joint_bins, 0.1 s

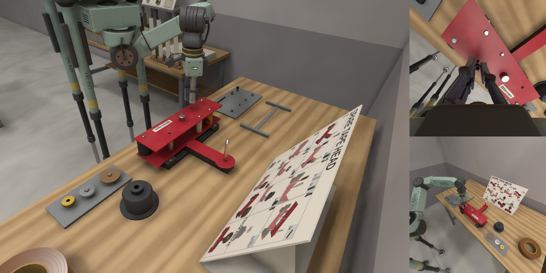R joints -67 113 73 113 62 95 71, 633 33 134, 0 0 -100, 85 -53 0, 11. Torso joints 581. Base. Camera 1178 -444 522, -56 56 -61, 68 73 5

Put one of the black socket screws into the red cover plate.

128 128 129 128 129 127 128 0 128 128 128 128
